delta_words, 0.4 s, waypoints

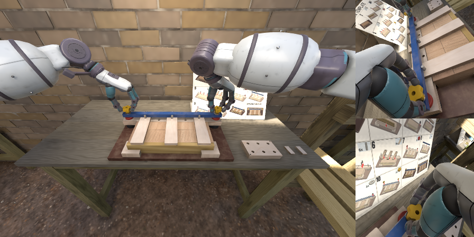R 187 295 477, 0 100 0, 93 0 35, 31, tips 21 31 153, 30 83 154, 5 82 154. L -243 293 478, 0 100 0, -98 0 -20, 30, tips 23 -32 153, 30 -85 154, 5 -80 156. Camera 422, 0 60 80, 100 0 0

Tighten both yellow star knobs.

R right 0 tipaway 0 open 21t500491500i500511500m501513500 L right 0 tipaway 0 open 25t499511500i500489500m501484498
